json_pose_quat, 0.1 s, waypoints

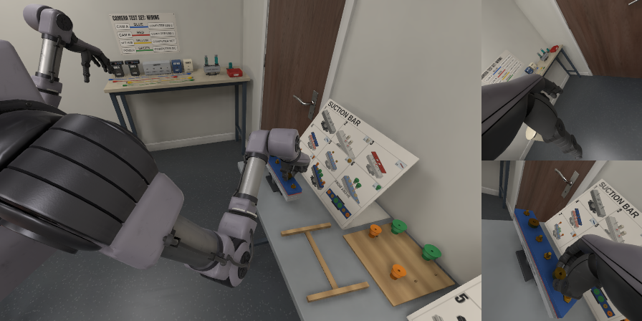R 551 -365 104, 0 1 -100, 95 -32 -1, 18, tips 14 30 123, 22 63 125, 5 61 124, -12 41 58, -27 38 54. L 592 425 346, 0 0 -100, -100 0 0, 96, tips 15 12 123, 26 -105 124, 5 -106 125, -16 -106 122, -40 -102 103. Base. Camera -51 -409 623, 74 27 -62, 35 -94 1
{"right": {"position": [0.551, -0.365, 0.104], "rotation": [0.006, -0.812, -0.583, -0.002], "gripper": 0.018, "thumb": [0.014, 0.030, 0.123], "index": [0.022, 0.063, 0.125], "middle": [0.005, 0.061, 0.124], "ring": [-0.012, 0.041, 0.058], "little": [-0.027, 0.038, 0.054]}, "left": {"position": [0.592, 0.425, 0.346], "rotation": [0.000, -0.707, 0.707, 0.000], "gripper": 0.096, "thumb": [0.015, 0.012, 0.123], "index": [0.026, -0.105, 0.124], "middle": [0.005, -0.106, 0.125], "ring": [-0.016, -0.106, 0.122], "little": [-0.040, -0.102, 0.103]}, "base": [0.000, 0.000, 0.000]}

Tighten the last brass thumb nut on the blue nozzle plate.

{"right": {"rotation": [0.003, -0.886, -0.463, 0.000], "gripper": 0.003, "thumb": [0.017, 0.050, 0.117], "index": [0.021, 0.052, 0.121], "middle": [0.005, 0.053, 0.121], "ring": [-0.012, 0.042, 0.057], "little": [-0.027, 0.039, 0.052]}, "base": [0.000, 0.000, -0.001]}
